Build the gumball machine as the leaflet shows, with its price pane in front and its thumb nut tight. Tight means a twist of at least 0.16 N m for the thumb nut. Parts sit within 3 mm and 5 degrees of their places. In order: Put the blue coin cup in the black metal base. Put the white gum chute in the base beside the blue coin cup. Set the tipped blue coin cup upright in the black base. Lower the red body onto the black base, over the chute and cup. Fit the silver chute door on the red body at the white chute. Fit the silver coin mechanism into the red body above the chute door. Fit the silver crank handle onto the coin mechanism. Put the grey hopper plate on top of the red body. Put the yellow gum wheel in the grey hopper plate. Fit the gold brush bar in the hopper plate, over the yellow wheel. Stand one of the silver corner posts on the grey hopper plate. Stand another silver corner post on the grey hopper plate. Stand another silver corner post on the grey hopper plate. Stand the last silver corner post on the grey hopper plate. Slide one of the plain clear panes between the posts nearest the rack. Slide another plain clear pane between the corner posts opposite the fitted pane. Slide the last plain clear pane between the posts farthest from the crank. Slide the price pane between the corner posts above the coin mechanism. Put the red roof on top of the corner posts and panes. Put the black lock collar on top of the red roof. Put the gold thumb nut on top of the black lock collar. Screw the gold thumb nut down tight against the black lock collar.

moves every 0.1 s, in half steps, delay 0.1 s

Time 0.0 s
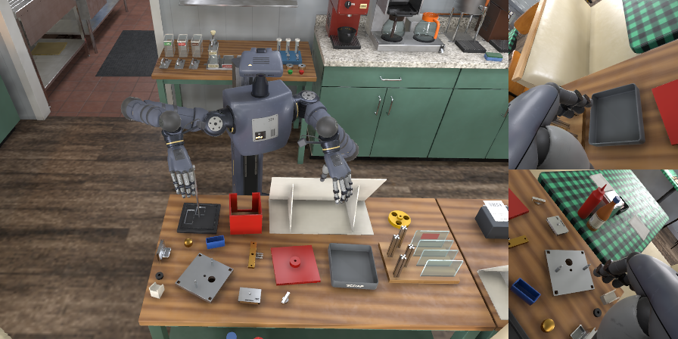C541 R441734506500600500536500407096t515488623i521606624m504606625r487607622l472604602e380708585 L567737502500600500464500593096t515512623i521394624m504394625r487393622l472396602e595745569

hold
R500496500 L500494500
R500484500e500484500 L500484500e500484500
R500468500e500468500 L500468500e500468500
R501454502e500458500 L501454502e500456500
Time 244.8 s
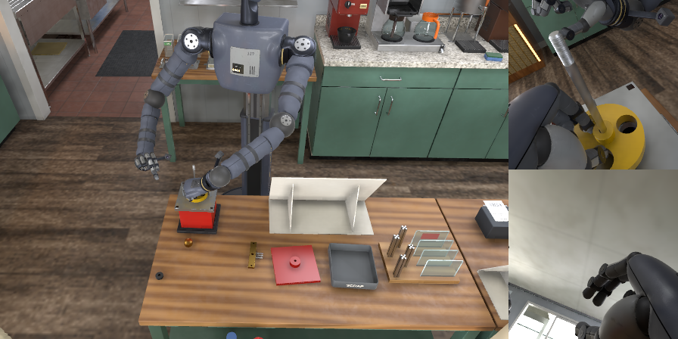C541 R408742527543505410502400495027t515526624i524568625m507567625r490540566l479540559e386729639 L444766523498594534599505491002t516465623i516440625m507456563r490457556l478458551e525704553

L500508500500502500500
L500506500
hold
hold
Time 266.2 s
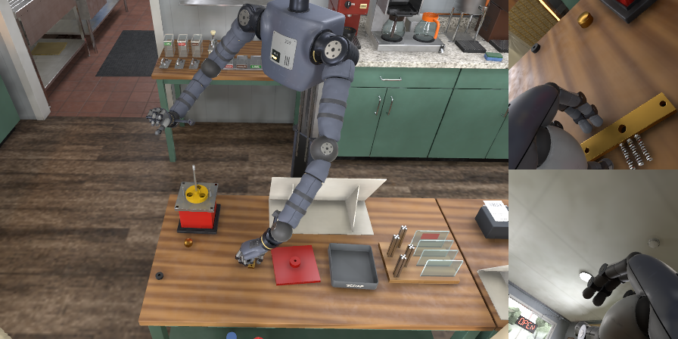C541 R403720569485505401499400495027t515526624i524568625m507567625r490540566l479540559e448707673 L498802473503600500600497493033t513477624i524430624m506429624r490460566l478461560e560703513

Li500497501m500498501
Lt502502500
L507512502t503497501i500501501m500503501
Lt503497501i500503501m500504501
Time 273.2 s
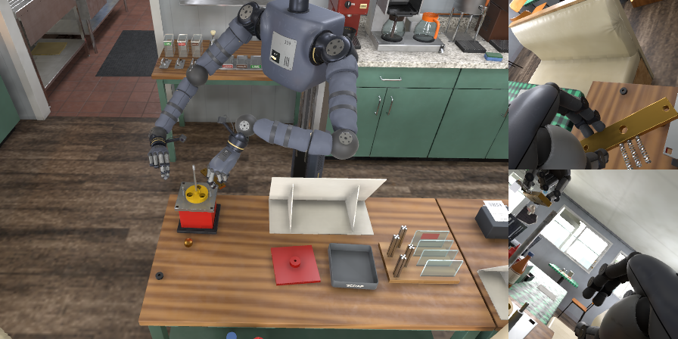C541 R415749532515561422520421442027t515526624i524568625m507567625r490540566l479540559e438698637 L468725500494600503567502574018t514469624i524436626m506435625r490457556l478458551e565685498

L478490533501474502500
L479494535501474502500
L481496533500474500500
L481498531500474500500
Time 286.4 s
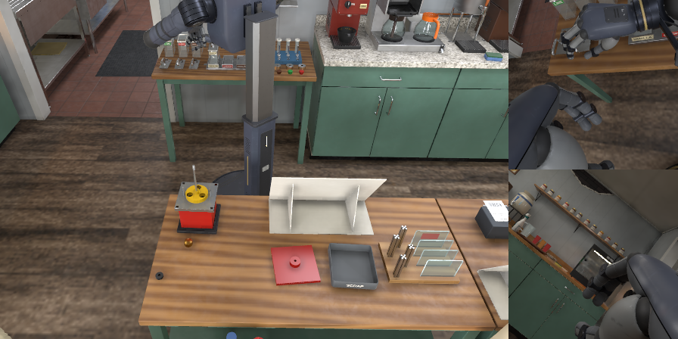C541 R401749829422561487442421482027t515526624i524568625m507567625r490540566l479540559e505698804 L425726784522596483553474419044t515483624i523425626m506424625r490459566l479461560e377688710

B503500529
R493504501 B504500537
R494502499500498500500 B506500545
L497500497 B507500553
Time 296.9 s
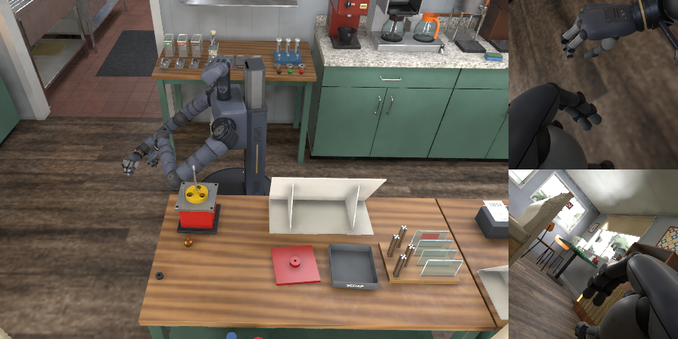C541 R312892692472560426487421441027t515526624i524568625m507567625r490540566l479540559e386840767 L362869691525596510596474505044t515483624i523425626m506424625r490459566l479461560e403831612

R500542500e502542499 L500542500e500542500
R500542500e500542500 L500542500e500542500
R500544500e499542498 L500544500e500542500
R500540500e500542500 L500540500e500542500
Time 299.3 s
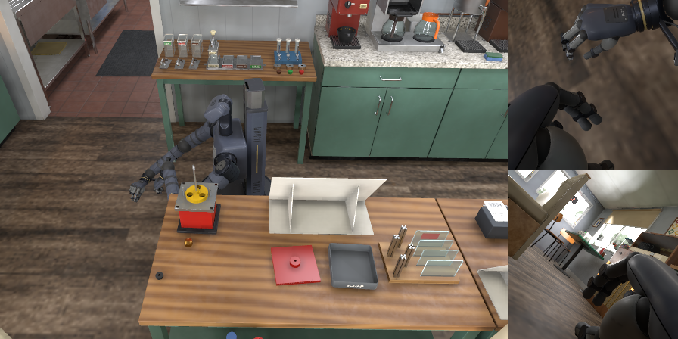C541 R312946692472561426487421441027t515526624i524568625m507567625r490540566l479540559e386895769 L362923691525596510596474505044t515483624i523425626m506424625r490459566l479461560e402886612

R500518500 L500518500
R500510500e502512499 L500512500e500510500
hold
R501504502
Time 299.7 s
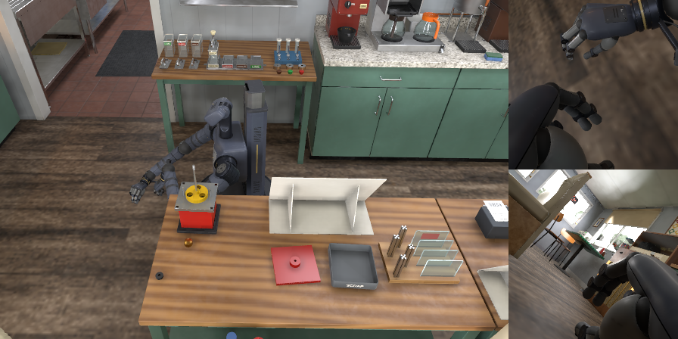C541 R312949692472561426487421441027t515526624i524568625m507567625r490540566l479540559e386898769 L363926691525596510596474505044t515483624i523425626m506424625r490459566l479461560e402889612

hold
hold
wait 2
Lt500502501i500496501m500504499
Lt500511501i498487501m499516490
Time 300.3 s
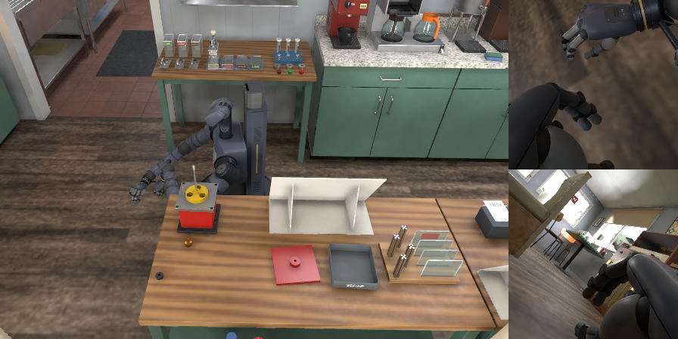C541 R312949692472560426487421441027t515526624i524568625m507567625r490540566l479540559e386898769 L362926691525596510596474505044t515483625i523424626m506425625r490459566l479461560e402888612

Lt500521500i495479500m499530470
Lt500526498i493478498m500527459
Lt500520497i494482497m501515462
Lt500511498m501504478
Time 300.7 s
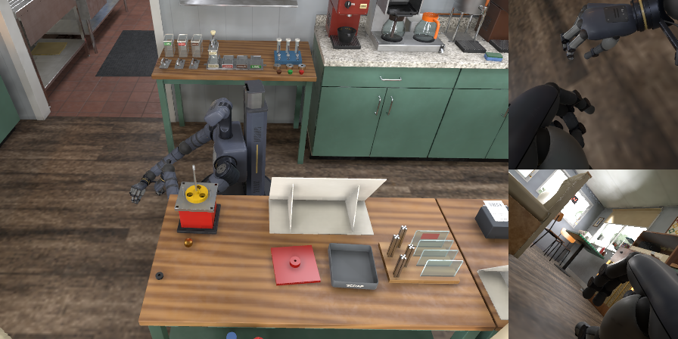C541 R312949692472560426487421441027t515526624i524568625m507567625r490540566l479540559e386898769 L363926691525596510596474505067t515508624i517399625m506456584r490459566l479461560e402888612

hold
Lm500500497
L502500499t500492501i499503501
L510508484t500488502i499511502m500500499
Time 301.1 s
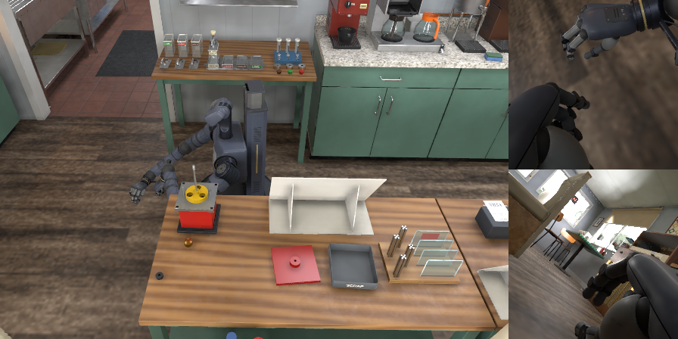C541 R312949692472560426487421441027t515526624i524568625m507567625r490540566l479540559e386898769 L363926690525596510596474505071t515511623i515395624m506456575r490459566l479461560e402888612

L519516467498500501500t500487501i500511502
L531528449497502505500t500489497i500512500
L538536436497502505500t500490492i500510493
L545534428497502505500t500488485i500510489
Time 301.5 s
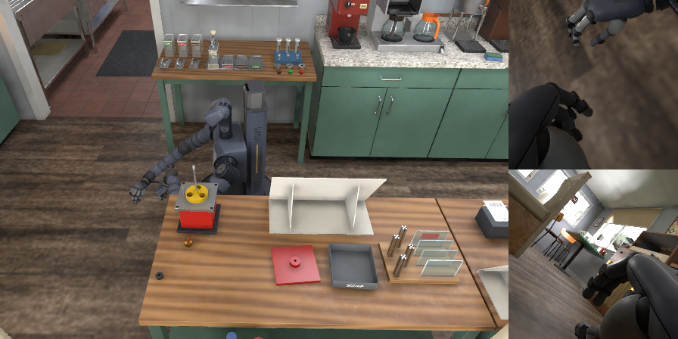C541 R312949692472560426487421441027t515526624i524568625m507567625r490540566l479540559e386898769 L369932680522597508597477505046t515494622i515411624m506456574r490459566l479461560e410891601

L550530424497502505500t501490485i501511483
L548532423497502505500t501489489i501510488e565490427
L546536422497502505500t500495495i501509493
L548538426495502504500t500497498i500503498
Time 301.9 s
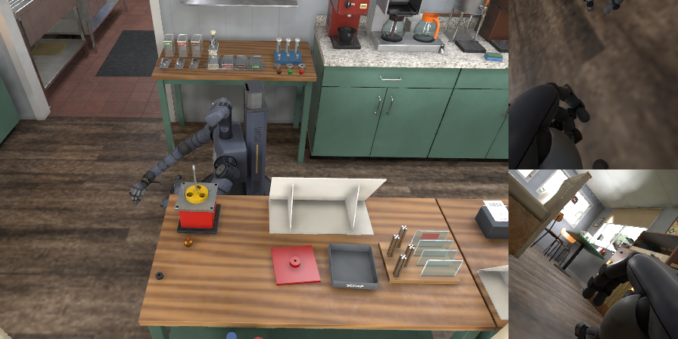C541 R312949692472560426487421441027t515526624i524568625m507567625r490540566l479540559e386898770 L379939663518598505598482504026t516481607i516424608m506456574r490459566l479461560e425889585

L551538426495502504500i500501499
L551538426497502505500t501497499i501503499m500500499r500500499l500500499
L551540426497502505500t500499500i500502500m500500499r500501500
L551538426497500505500t500497499i500504499r500500499e576460454
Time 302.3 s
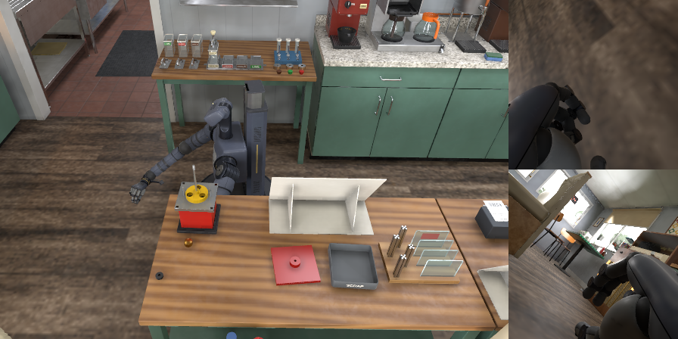C541 R312949692472560426487421441027t515526624i524568625m507567625r490540566l479540559e386898770 L390948646515599502599485503023t516480606i517428607m506456574r490460565l478461559e443884573

L552536425497500505500t500499500i500499500m500500501r500500501
L550538422498502507500m500500501l501500501
L549542420499502506500
L548542423499502506500
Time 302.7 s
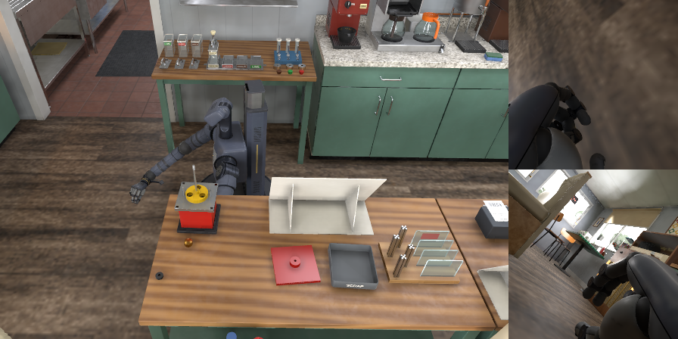C541 R312949692472560426487421441027t515526624i524568625m507567625r490540566l479540559e386898769 L401956629510599500599490502022t516478606i517427607m506456574r490460566l479461560e459874565

L549540427499502506500t500501500
L552542427499500506500
L555546428499500506500
L554548426501502504500
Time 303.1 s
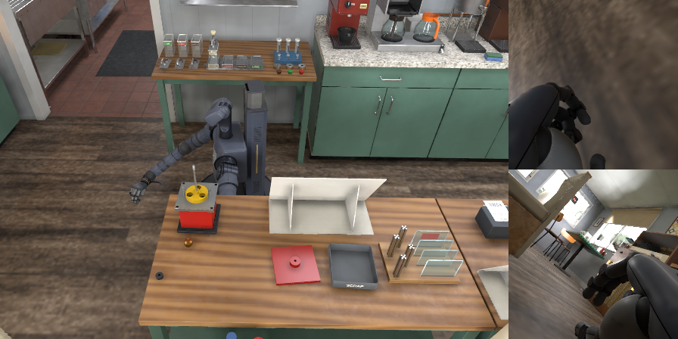C541 R312949692472560426487421441027t515526624i524568625m507567625r490540566l479540559e386898769 L412966612506600500600494501023t516479606i517427607m506456574r490460566l479461560e470865562

L549544427501502504500
L546538427499502506500
L545536431499502506500
L540530447499500506500
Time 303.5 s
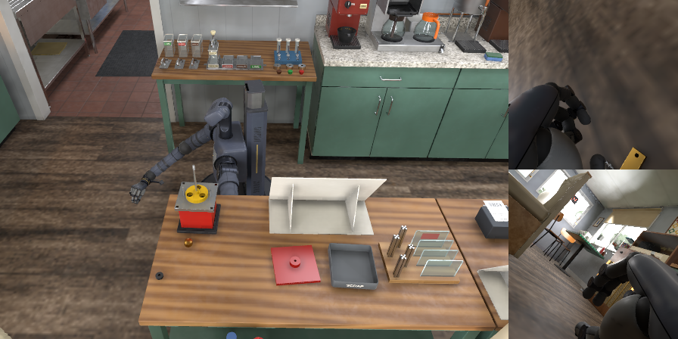C541 R312949692472560426487421441027t515526624i524568625m507567625r490540566l479540559e386898769 L423975596502600500600498499023t516479606i517427607m506456574r490460566l479461560e475860561

L529522466
L516512482
hold
hold
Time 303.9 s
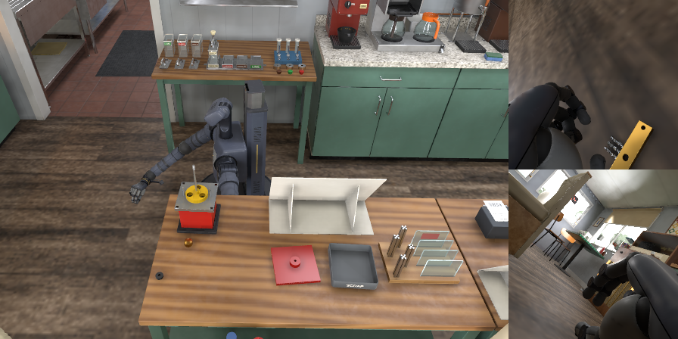C541 R312949692472560426487421441027t515526624i524568625m507567625r490540566l479540559e386898769 L427978591500600500600500499023t516479606i517427607m506456574r490460566l479461560e476860561

L506506495500494500500
L512516490501486502500
L517530483500476500500e494522505
L518540481500470500500
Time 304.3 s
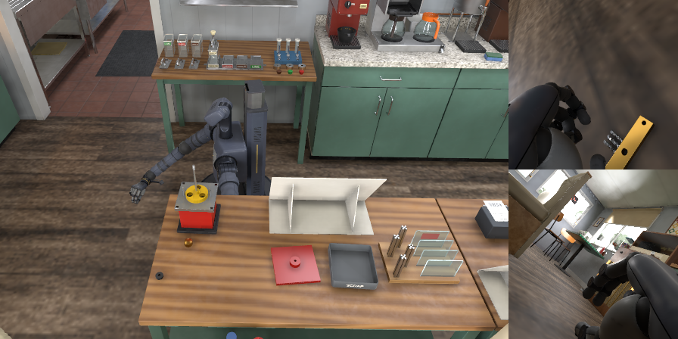C541 R312949692472560426487421441027t515526624i524568625m507567625r490540566l479540559e386898769 L429982589500600501600500510023t516479606i517427607m506456574r490460566l479461560e476863562

L515544483498466501500
L514548489500466500500
L505548493500468500500
L500548497497470500500
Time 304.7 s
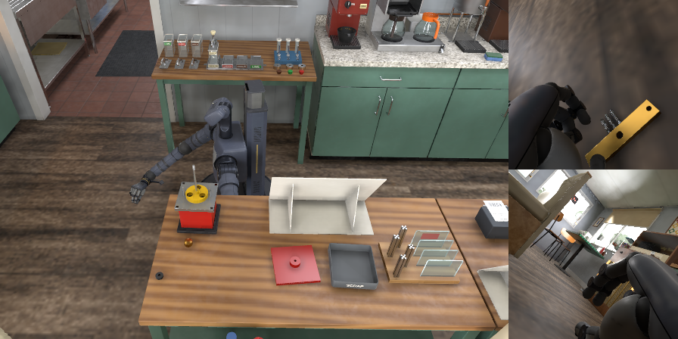C541 R312949692472560426487421441027t515526624i524568625m507567625r490540566l479540559e386898769 L432992587499600501594500535023t516479606i517427607m506456574r490460566l479461560e475873565

L500540500499476498500
L501530502500484500500
L502516499
hold
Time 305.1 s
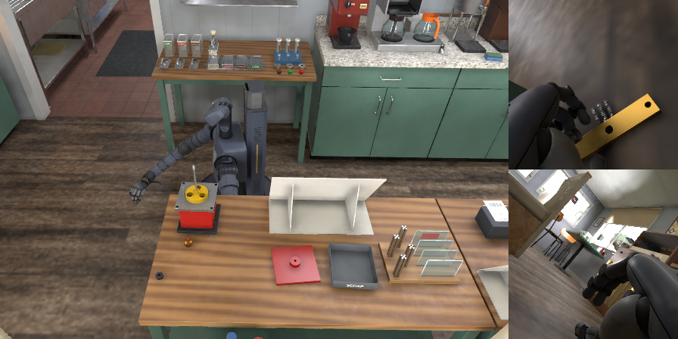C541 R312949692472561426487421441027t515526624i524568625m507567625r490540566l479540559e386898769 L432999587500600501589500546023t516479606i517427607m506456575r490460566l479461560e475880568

hold
L498500501
hold
L500504500
L499508498
L499508498
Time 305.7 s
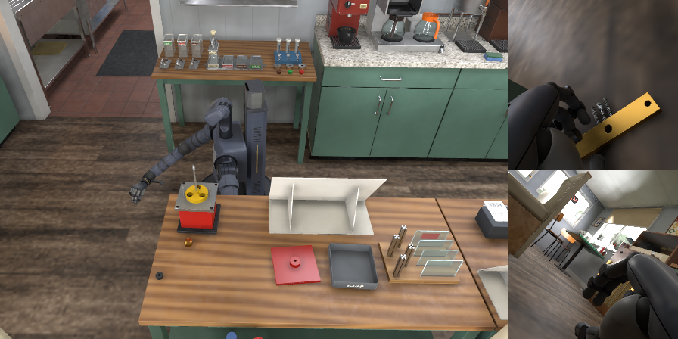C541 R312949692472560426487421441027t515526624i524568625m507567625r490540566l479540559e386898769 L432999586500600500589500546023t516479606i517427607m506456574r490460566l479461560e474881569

L500506500
L502506499
L500506500
hold
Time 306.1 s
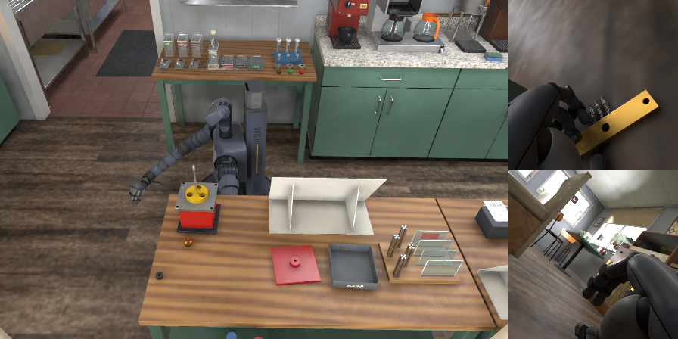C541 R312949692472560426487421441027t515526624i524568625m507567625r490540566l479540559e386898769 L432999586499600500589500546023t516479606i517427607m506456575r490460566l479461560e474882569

hold
L501500502
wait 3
Lt501495501i500504501
hold
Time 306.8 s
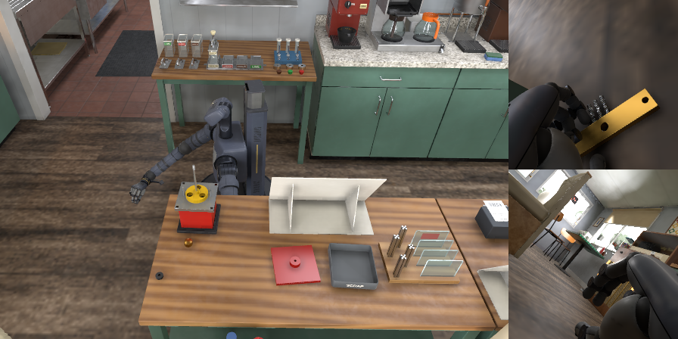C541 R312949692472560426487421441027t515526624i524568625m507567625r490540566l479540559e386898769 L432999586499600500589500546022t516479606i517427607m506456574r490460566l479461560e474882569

Li500504500
Li500505500
Lt500499499i501505500
Lt500499499i500505500
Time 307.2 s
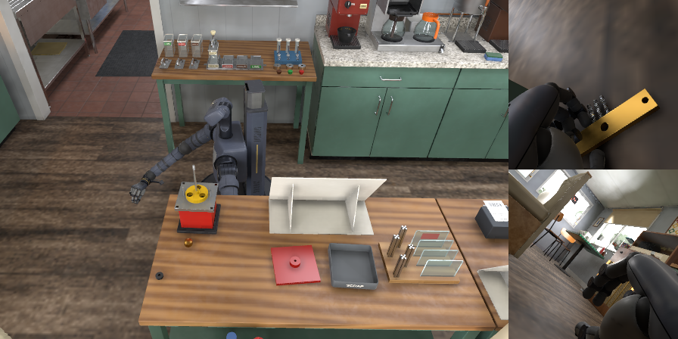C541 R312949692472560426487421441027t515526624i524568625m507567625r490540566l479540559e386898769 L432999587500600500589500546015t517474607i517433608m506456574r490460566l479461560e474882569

Lt500498499i500505500
Lt500497500i500505500
Lt500497500i500505500
L500502500t500501500i500501500
L500504500t501497499i501504498m500500498r500500498l500499498
Lt500493497i501507496m500500497r500500497l500500497
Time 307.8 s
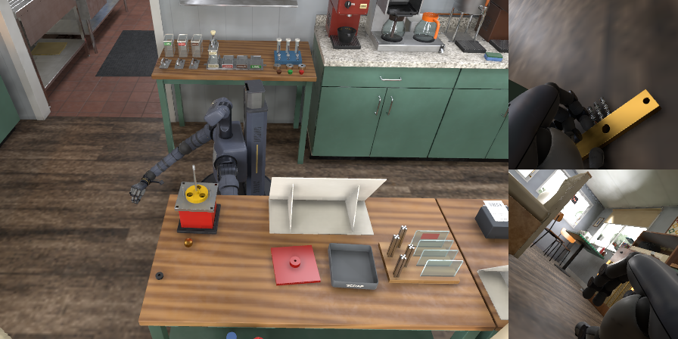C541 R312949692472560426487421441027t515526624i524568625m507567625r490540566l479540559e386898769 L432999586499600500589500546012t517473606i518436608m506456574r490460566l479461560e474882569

Lt501491496i502508496m500500497
Lt500492497m500500497r500500497l501500497
Lt501491496i502510496m500500497r500500497
Lt500491497m500500497l501499497
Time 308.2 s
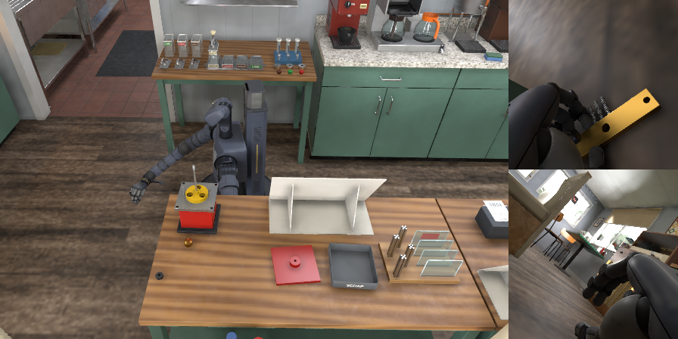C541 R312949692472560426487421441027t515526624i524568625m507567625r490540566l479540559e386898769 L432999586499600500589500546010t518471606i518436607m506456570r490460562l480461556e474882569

Lm500500497r500500497
hold
L498500501m500500497r500499497l500500498
L500496503
L501492502m500500497r500499497
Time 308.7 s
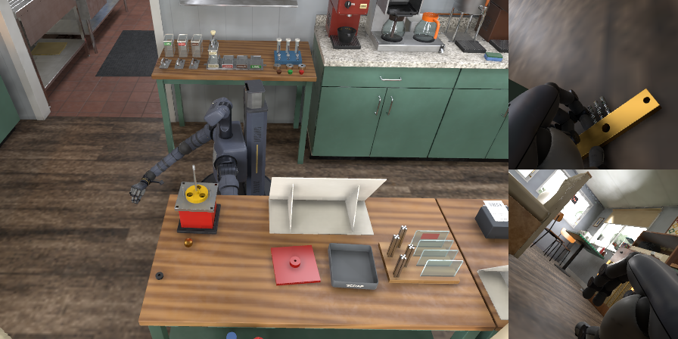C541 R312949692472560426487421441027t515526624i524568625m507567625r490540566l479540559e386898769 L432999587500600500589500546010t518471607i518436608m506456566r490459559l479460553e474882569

L502486499m500499497l500499499
L502482499
L502482499t501491496r499499499
L500482500l500499499
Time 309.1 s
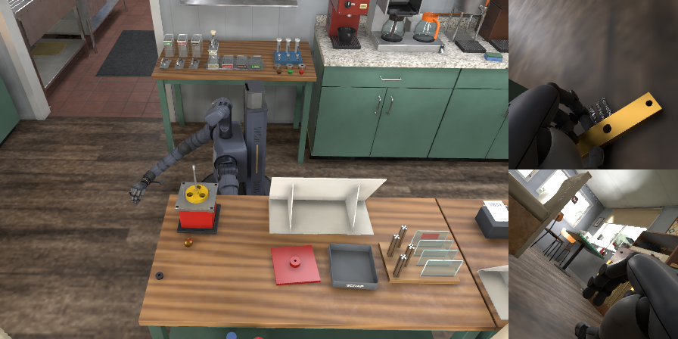C541 R312949692472560426487421441027t515526624i524568625m507567625r490540566l479540559e386898769 L432998587500600500589500546010t517471607i518437608m506455563r490459557l479459552e475879568

L499480498
L499484498
L500494500
hold
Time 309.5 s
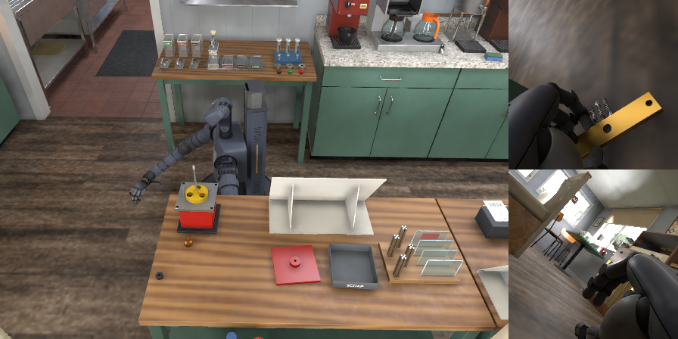C541 R312949692472560426487421441027t515526624i524568625m507567625r490540566l479540559e386898769 L432995587500600500589500546010t518471607i518437608m506455563r490458556l478458551e475876567

hold
hold
R506500498500500503500t500491500i500508500m500509500 L494490505506500498500
R513500494498500507500i500509500 L486480511513502494500
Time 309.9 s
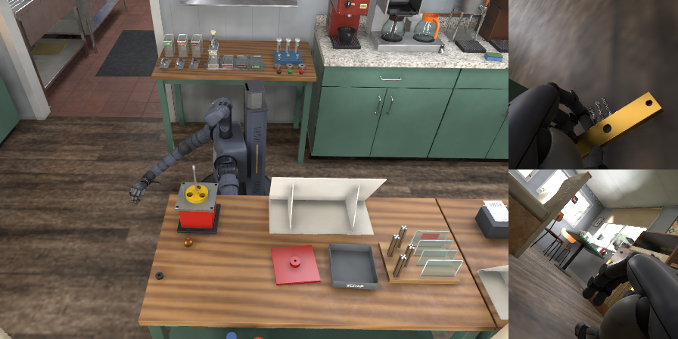C541 R312949692471560426488421441029t515525624i524569625m507569625r490540566l479540559e387898769 L432994587500600502589499546010t518471607i518437608m506455563r490458556l478458551e475876566

R522500495496500511500t500492500 L477470516519504492500
R529502495496500514500 L472464523524504488500
R531502493495502517500 L469462525528504487500
R532502492495502517500 L467464526528504487500
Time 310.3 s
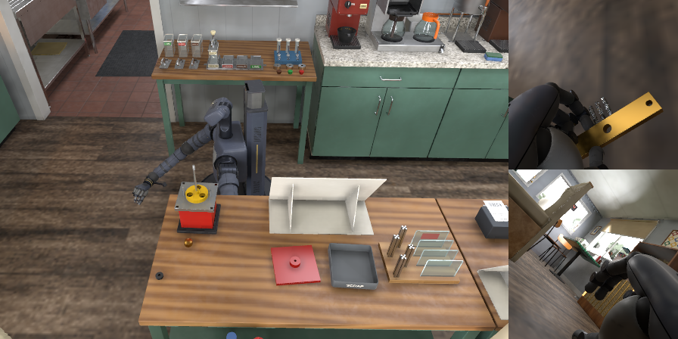C541 R318949691465555424495418443045t515517624i524577625m507576625r490540566l479540559e391901773 L426987592509598519589484542010t518471607i518437608m506455563r490458556l478458551e473868563

R532500492495500517500 L465466530528504487500
R529498492495500517500 L465468536530504489500
R529498492494500515500 L462470536530504489500
R529500492494500515500 L462470538528504487500
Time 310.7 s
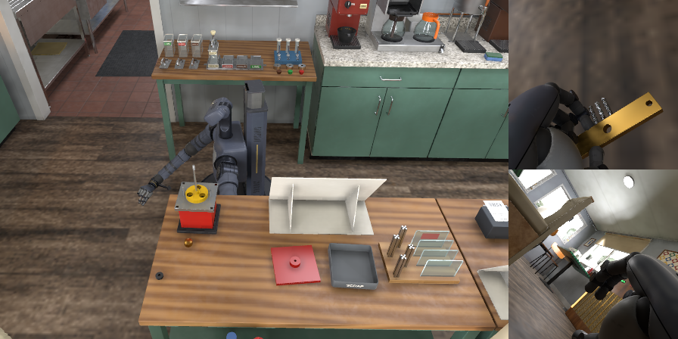C541 R324949689458547422505416446045t515517624i524577625m507576625r490540566l479540559e397905775 L419980601518590540588467534010t518471607i518437608m506455563r490458556l478458551e468864562

R527502492494500515500 L463472537527504489500
R524502491496500514500 L465476533524504491500
R519500492496500511500 L468480528519504492500
R516500495498500507500 L476486522515502493500e439480500
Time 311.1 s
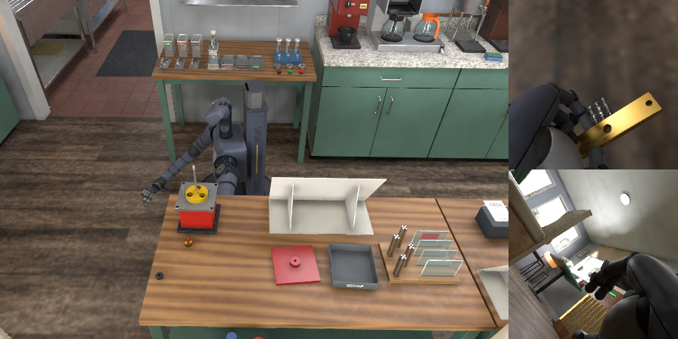C541 R329949687454540421514415449045t515517624i524577625m507576625r490540566l479540559e401908775 L412974609526580554586456524010t518471607i518437608m506455563r490458556l478458551e457860561

R512500496498500507500 L482490519511502494500
R509500498 L483492517509502495500e441480506
R510498497499500506500 L482492512509500495500e461490506
R510498497498500507500e504500499 L480492511509500495500
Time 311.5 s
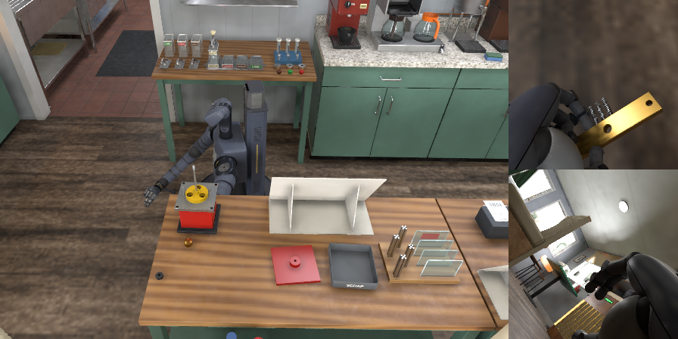C541 R331948686452537421518416449045t515517624i524577625m507576625r490540566l479540559e402911777 L407972612529575560585451520010t518471607i518437608m506455563r490458556l478458551e446857562

R516498495496500508500 L478488523515502493500
R524496491496500514500 L463484534521504491500
R531506491496500514500 L455482543525504490500
R531502488494500515500 L452474546525504490500
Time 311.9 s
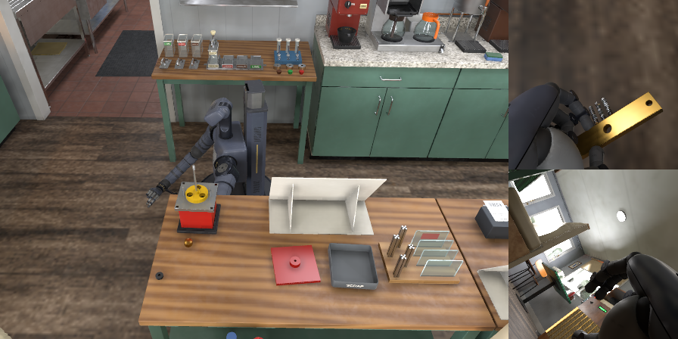C541 R336948684449531420525416452045t515517624i524577625m507576625r490540566l479540559e405912775 L400969620535563569582443510010t518471607i518437608m506455563r490458556l478458551e447863563

R531500488495500517500 L452476546525504490500
R530500489495500517500 L449480546525502490500
R528500490495500517500 L451484544525502490500
R529500492495500517500 L449484546524504491500
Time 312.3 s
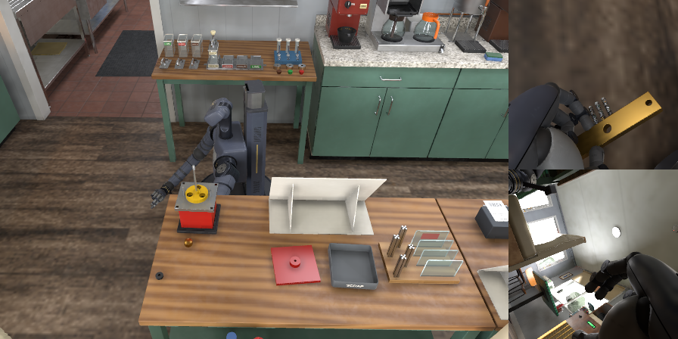C541 R343948682445521419535418455045t515517624i524577625m507576625r490540566l479540559e409914774 L390963630541546579577436497010t518471607i518437608m506455563r490458556l478458551e440870567

R529500492494500515500 L452488549524504491500
R531502491494500515500 L453490553522502490500
R530502489495500517500 L454494555522502490500e463548540
R530502489497500515500 L453494553521504491500e469556545
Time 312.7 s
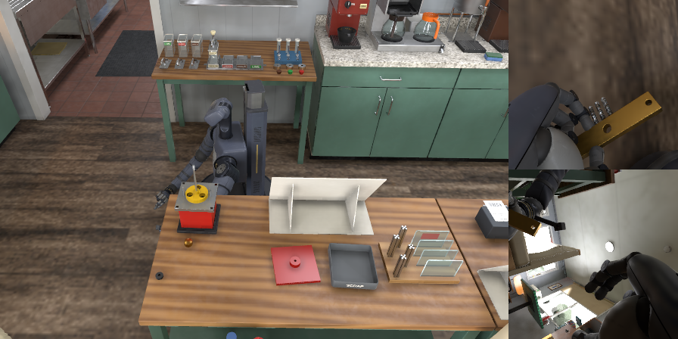C541 R349948680443511419545422458045t515517624i524577625m507576625r490540566l479540559e413917772 L379960642546528584572432483010t518471607i518437608m506455563r490458556l478458551e431879575

R531502491494500515500 L454496552521504491500
R529500492494500515500 L453494550521502491500e468550556
R529502492495500517500 L453494550519502492500t501491495i501509496r500499499
R529502492495500517500 L453496550519502492500e464548573
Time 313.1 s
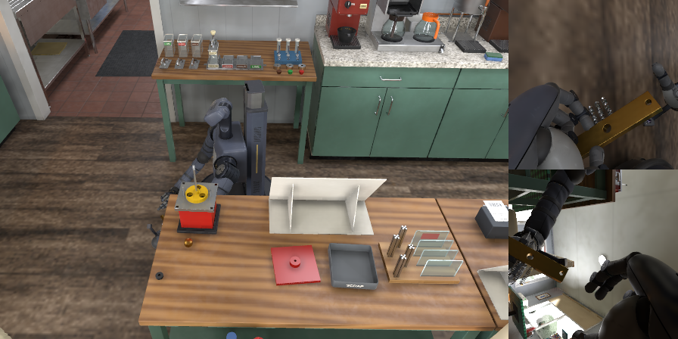C541 R356948678442501419554426460045t515517624i524577625m507576625r490540566l479540559e416918770 L369959653550511586566431470010t518471607i518437608m506455563r490458556l478458551e424891588

R525502493496500514500 L457496542518502493500
R521500494498500510500 L469500532513502494500
R512498496498500507500 L479498519507500497500
R504498499
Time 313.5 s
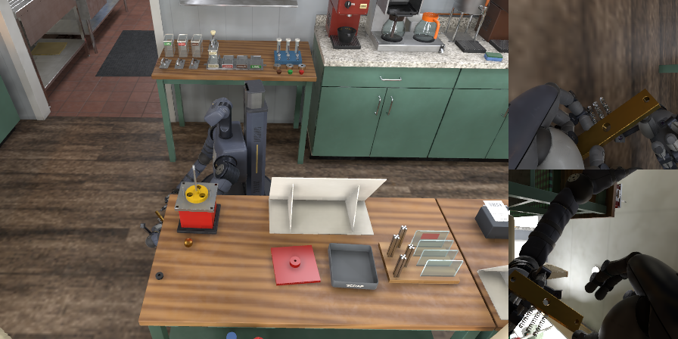C541 R361948676442494419560430462045t515517624i524577625m507576625r490540566l479540559e418919768 L362958661551500586563432462010t518471607i518436608m506455563r490457556l478458551e417896600

hold
R500500500 L500498500
hold
hold
